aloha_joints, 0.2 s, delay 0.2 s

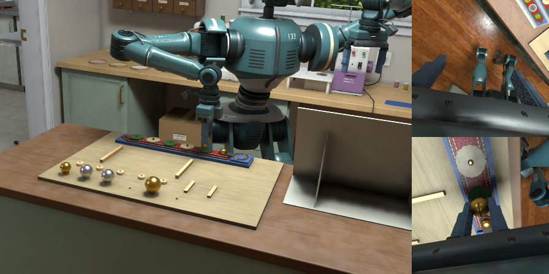R joints 97 75 -111 137 -99 79 4, 299 -272 73, 0 0 -100, -85 53 0, 26. L joints -33 133 59 113 129 -90 56, 364 204 322, 0 0 -100, 0 -100 0, 110. Torso joints 381. Base. Camera 1588 -613 581, -90 24 -35, 23 97 6
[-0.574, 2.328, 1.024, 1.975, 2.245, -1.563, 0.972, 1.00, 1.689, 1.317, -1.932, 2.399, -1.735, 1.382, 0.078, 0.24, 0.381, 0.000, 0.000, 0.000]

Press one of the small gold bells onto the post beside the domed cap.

[-0.574, 2.328, 1.023, 1.975, 2.245, -1.563, 0.972, 1.00, 1.680, 1.315, -1.936, 2.397, -1.745, 1.374, 0.079, 0.00, 0.381, 0.000, 0.000, 0.000]
